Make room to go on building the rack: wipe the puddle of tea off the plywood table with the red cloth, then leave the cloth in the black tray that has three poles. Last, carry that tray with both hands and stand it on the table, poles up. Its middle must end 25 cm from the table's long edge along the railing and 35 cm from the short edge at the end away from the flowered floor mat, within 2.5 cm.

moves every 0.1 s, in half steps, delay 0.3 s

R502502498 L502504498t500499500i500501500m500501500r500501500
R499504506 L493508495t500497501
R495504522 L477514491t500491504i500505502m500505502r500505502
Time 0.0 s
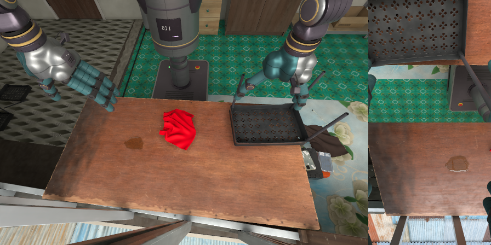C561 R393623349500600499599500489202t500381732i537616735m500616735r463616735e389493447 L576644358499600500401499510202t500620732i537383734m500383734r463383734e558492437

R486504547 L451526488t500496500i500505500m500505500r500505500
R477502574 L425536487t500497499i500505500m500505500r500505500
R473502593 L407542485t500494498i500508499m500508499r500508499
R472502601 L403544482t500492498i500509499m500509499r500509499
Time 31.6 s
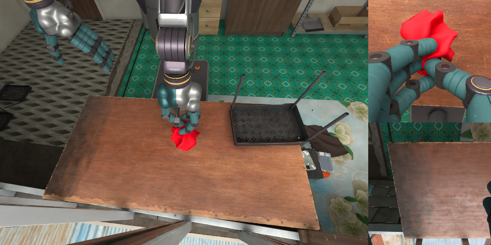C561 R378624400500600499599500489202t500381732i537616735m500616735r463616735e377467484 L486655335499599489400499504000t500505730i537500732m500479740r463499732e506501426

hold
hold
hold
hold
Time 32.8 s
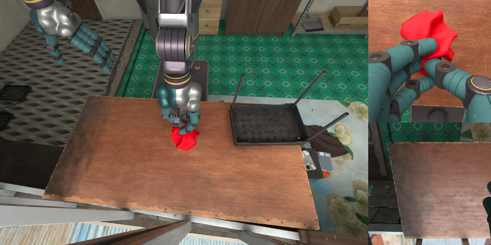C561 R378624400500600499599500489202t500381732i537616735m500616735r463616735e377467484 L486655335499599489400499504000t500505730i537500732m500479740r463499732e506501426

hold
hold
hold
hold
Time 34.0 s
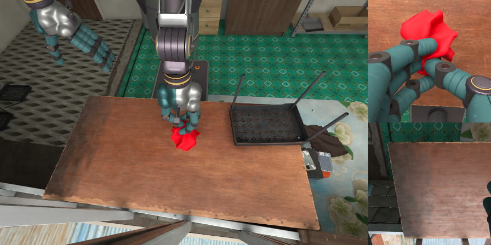C561 R378624400500600499599500489202t500381732i537616735m500616735r463616735e377467484 L486655335499599489400499504000t500505730i537500732m500479740r463499732e506501426

hold
hold
hold
hold
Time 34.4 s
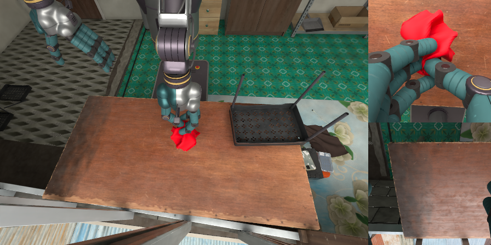C561 R378624400500600499599500489202t500381732i537616735m500616735r463616735e377467484 L486655335499599489400499504000t500505730i537500732m500479740r463499732e506501426

hold
hold
L516500500
L538496503502498500500
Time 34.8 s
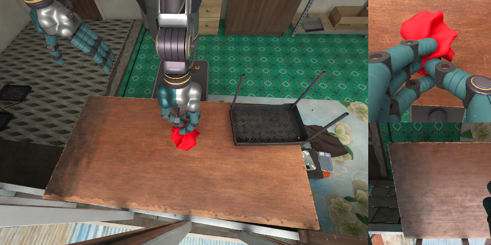C561 R378624400500600499599500489202t500381732i537616735m500616735r463616735e377467484 L486655335499599489400499504000t500505730i537500732m500479740r463499732e506501426

R506504497 L568488506504498500500t500492496m500521492r500501500
R515506494t500502500i500498500m500498500r500498500 L591482511508498501500t500493497r500499500
R534512486500500498500t500502501i500499500m500499500r500499500 L605478513508498501500t500492496r500501500
R555520478500498496500t500509504i500495502m500495502r500495502 L607478513508498499500t500489495i500502499m500523491r500502499
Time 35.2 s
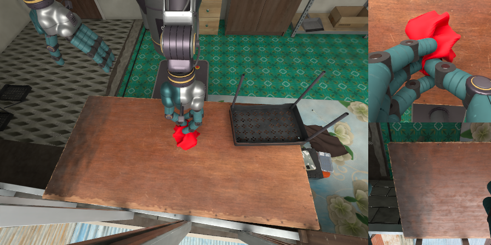C561 R379624400500600499599500489202t500381732i537616735m500616735r463616735e377467483 L493653336499599490400500503000t500505730i537500732m500479740r463500732e510499427

R576528471498498496500t500504500i500496500m500496500r500496500 L607478511508498499500t500487494i500503499m500524491r500503499
R589532464499498494500t500508498i500494499m500494499r500494499 L607480511510498499500t500485492i500504498m500525490r500504498
R595534461499498494500t500506498i500491499m500491499r500491499 L607482511510498499500t500482491i500504498m500527489r500504498
R595534461499498492500t500507498i500490499m500490499r500490499 L605486511508498499500t500480490i500504498m500528489r500504498
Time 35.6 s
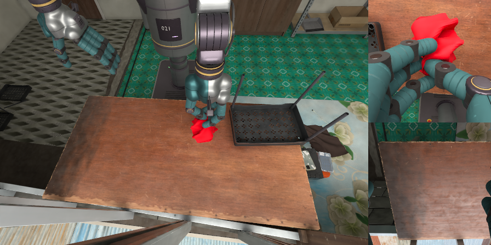C561 R387626398502600499599498490199t500386734i537613736m500613736r463613736e378468480 L513648340499600494400499502000t500505730i537500732m500479740r463501732e519496428

R595534463497498492500t500507500i500489500m500489500r500489500 L605494511m500529488
R595532463497498492500t500507500i500489500m500489500r500489500 L608502509504500498500
R597532465497496492500t500507500i500488500m500488500r500488500 L610506507
R597532463497498492500t500507500i500489500m500489500r500489500 L610512507
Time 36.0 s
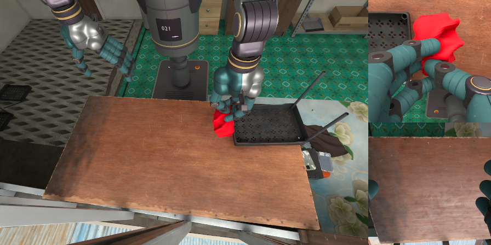C561 R410634389507600499599493491175t500396732i537599735m500599735r463599735e385475466 L538643344499600499400499501000t500504730i537505729m500478740r463505729e534494430

R597532463497498492500t500508500i500489500m500489500r500489500 L608516507
R595534463497498492500t500508500i500494500m500494500r500494500 L604520507
R593534463495498491500t500509499i500492500m500492500r500492500 L596534508500498498500
R593534463495498489500t500510499i500493500m500493500r500493500 L585554510
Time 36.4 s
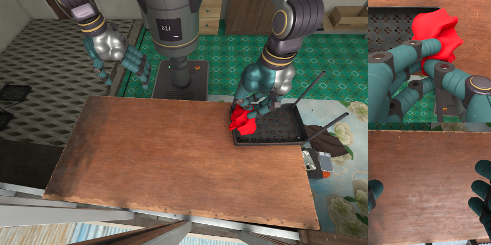C561 R431640382511599498599488493152t500404733i537584735m500584735r463584735e393481456 L562644346499600500400499501000t500504730i537506729m500478740r463506729e546497430

R595532463497496490500t500510500i500489500m500489500r500489500 L577572511
R595534461497498492500t500510500i500488500m500488500r500488500 L571580513t500483491m500528489
R595534461497498492500t500510500i500488500m500488500r500488500 L561584511t500481490m500530489
R595534463495498491500t500509500i500489500m500489500r500489500 L549586508
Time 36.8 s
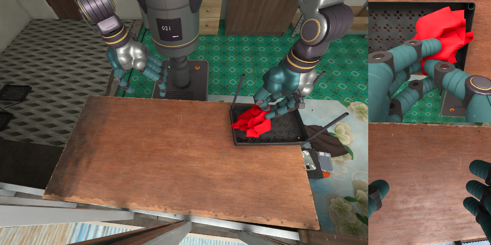C561 R451646375517599498598483495131t500416732i537575735m500575735r463575735e401489446 L580654349499600500400499500000t500504730i537506729m500478740r463506729e556504428

R593532463495498491500t500509500i500489500m500489500r500489500 L532588502m500530488
R595532463495498489500t500509500i500494500m500494500r500494500 L518586500m500530488
R595534461497498490500t500511500i500492500m500492500r500492500 L510572497t500490494i500495502m500524490r500495502e492498497
R593534461497498492500t500512500i500493500m500493500r500493500 L508552497t500499499i500491504m500519493r500491504
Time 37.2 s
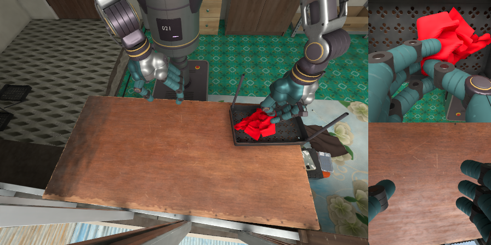C561 R472653368521598497598479496105t500426732i537560735m500560735r463560735e410499437 L591672352499600501400499500000t500503729i537506729m500478740r463506729e563517424

R597532461495498491500t500512500i500489500m500489500r500489500 L505530495t500512502i500482505m500509494r500482505
R597532463495500491500t500512500i500488500m500488500r500488500 Lt500508502i500489503m500513494r500489503
R591534465495500491500t500512500i500488500m500488500r500488500 Lt500513502i500489501m500508494r500489501
R587530466495498491500t500512500i500488500m500488500r500488500 Li500496501m500507496r500496501
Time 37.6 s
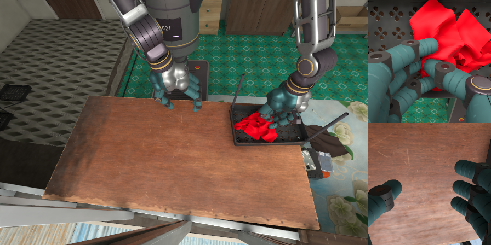C561 R490658361526597497597474498086t500438732i537552735m500552735r463552735e418508431 L592683352500600500400500500000t500505730i537499732m500479740r463499732e565523422

R566524472t500513500i500495500m500495500r500495500 Lt500512501i500492501m500499497r500492501
R543516477495500493500t500513500i500496500m500496500r500496500 Lt500505501i500496501m500498499r500496501
R520510484t500506498i500496499m500496499r500496499 Lt500505500i500492500m500490501r500491500
Rt500502500i500498500m500498500r500498500 Lt500508500i500488500m500486502r500488500
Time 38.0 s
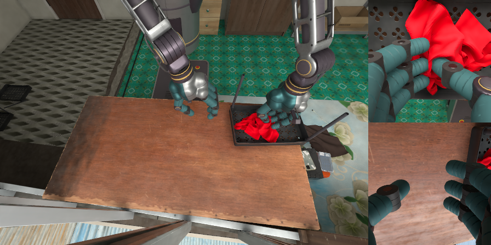C561 R511665355530595497595470499055t500454732i537537735m500537735r463537735e431522425 L593683352500600500400500500004t500521732i537486735m500488733r463486734e565523422

Rt500504500i500498500m500498500r500498500 Lt500513499i500484499m500483501r500484500
Rt500511498i500495499m500495499r500495499 Lt500516499i500483500m500482501r500483500
Rt500501500i500499500m500499500r500499500 Lt500514499i500486500m500486500r500486500
R502504496t500498500i500502500m500502500r500502500 Lt500509500
